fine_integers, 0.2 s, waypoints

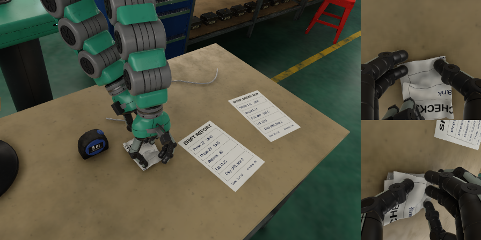R 767 -2 34, 64 13 -76, 74 14 65, 14, tips 0 -18 146, 12 13 146, -12 13 147. L 821 -37 19, 22 -3 -97, -35 -94 -5, 34, tips 0 26 145, 12 -25 147, -12 -25 147. Camera 1099 -372 602, -39 60 -70, 74 66 14
76681,-243,3367,16500,19999,7462,1367,0,-1802,14646,1152,1278,14630,-1151,1272,14675,82087,-3673,1857,-30621,5642,-3546,3354,0,2586,14540,1151,-2465,14683,-1152,-2491,14657

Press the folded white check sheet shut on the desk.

76925,-592,3479,16453,19944,7527,1051,0,-1519,14564,1152,1270,14664,-1152,1301,14687,82097,-3665,1162,-30709,5788,-3576,3902,0,2883,14664,1151,-2493,14691,-1152,-2931,14877
